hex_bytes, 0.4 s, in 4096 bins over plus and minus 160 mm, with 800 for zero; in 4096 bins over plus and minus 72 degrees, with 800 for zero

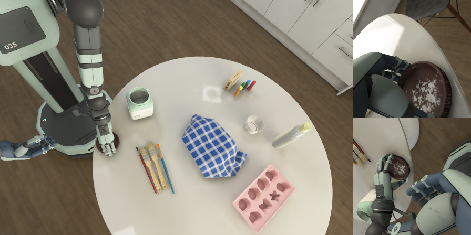R -314 629 198, 83 0 56, -1 100 0, 49, tips 13 9 105, 18 70 106, 3 70 105, -10 70 102. L -184 819 262, 0 100 1, -29 -1 96, 81, tips 13 11 103, 18 -89 104, 3 -90 105, -11 -86 102. Camera 833, 11 90 43, 99 -12 0

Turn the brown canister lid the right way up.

80080080080080080065D8008008008008008008008008008008008007FE7FF6A7800800800180800800800800800800800800800800800800
